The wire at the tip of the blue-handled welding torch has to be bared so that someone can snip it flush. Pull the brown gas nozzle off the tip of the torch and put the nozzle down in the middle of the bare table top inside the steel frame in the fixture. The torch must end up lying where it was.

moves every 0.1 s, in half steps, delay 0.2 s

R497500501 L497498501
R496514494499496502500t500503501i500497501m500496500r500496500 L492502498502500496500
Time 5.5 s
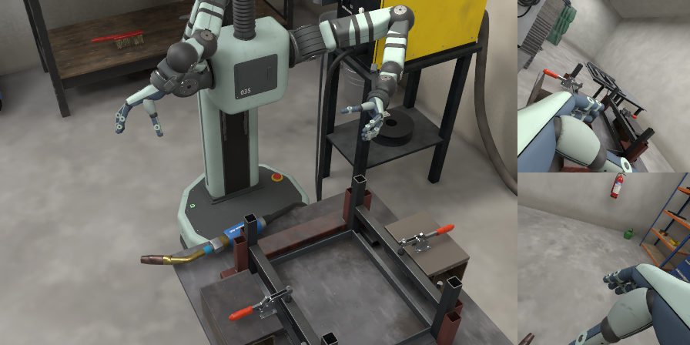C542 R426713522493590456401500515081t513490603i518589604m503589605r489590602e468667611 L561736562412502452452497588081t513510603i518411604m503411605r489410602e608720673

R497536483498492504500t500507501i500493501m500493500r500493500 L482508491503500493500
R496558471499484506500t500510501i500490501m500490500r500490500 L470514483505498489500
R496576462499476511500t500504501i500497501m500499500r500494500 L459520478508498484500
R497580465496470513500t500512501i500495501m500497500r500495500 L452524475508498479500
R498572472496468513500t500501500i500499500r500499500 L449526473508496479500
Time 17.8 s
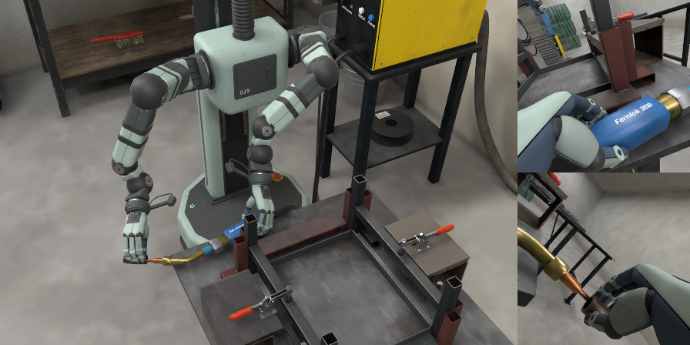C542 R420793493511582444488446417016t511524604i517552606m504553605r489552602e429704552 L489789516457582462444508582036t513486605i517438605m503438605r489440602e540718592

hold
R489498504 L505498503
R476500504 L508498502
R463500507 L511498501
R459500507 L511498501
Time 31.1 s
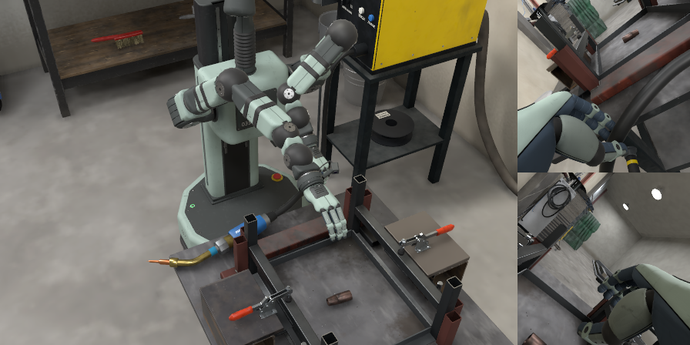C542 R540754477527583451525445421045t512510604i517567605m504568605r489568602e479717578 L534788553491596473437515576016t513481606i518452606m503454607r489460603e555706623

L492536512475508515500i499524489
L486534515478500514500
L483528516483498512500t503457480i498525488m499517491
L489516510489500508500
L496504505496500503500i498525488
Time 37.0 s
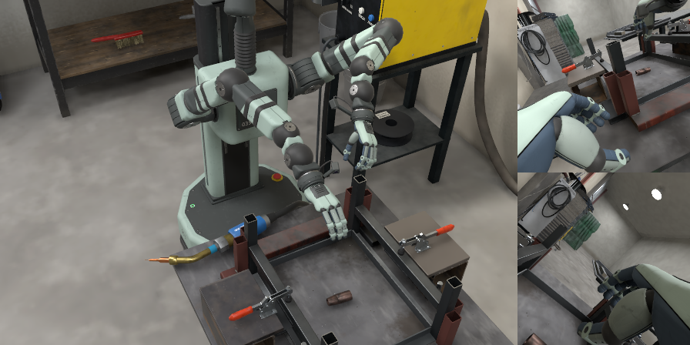C542 R541754477527583451525445421045t512510604i517567605m504568605r489568602e479717578 L561767556460583462450514585044t513489604i518432605m504432605r490432602e596723658

hold
hold
hold
hold
hold
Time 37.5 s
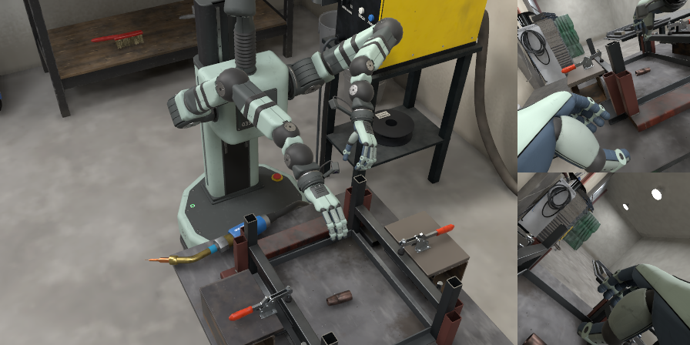C542 R541754477527583451525445421045t512510604i517567605m504568605r489568602e479717578 L561767556460583462450514585044t513489604i518432605m504432605r490432602e596723658

hold
hold
hold
hold
hold
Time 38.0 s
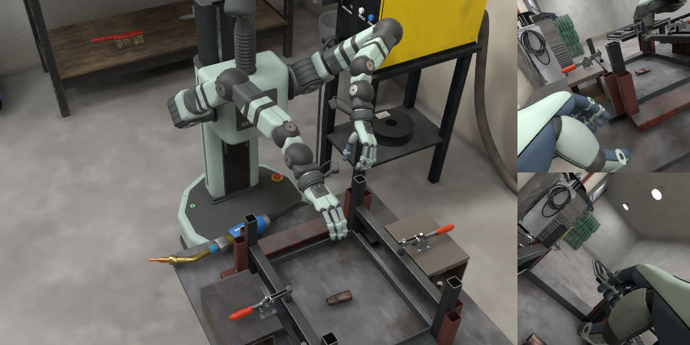C542 R541754477527583451525445421045t512510604i517567605m504568605r489568602e479717578 L561767556460583462450514585044t513489604i518432605m504432605r490432602e596723658

done
